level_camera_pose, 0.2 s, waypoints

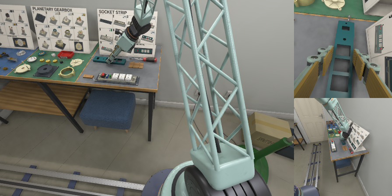R -257 559 836, -67 73 12, 18 0 98, 53. Base. Camera 590, 0 77 64, 100 0 0
R436640459433573512518500598053 B500500500

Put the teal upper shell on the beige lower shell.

R436639459433573512518500598044
